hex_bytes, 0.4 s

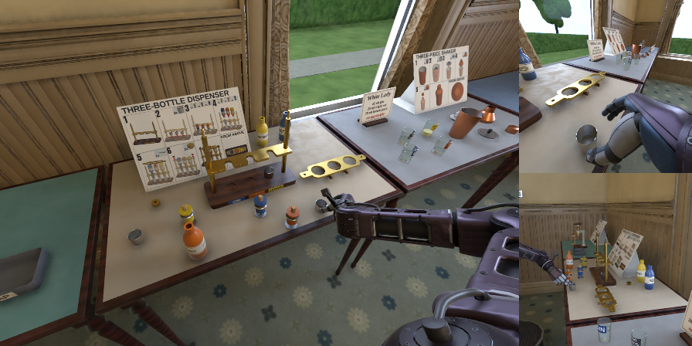R 220 559 452, -35 79 51, 83 0 56, 56, tips 13 5 105, 20 74 106, 5 74 105, -8 34 56, -18 33 50. Base. Head -23 43. Camera 617, 0 68 73, 100 0 0

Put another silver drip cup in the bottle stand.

80280080F8008008004C9800800800800800800800800800800800800800800800800800800800800
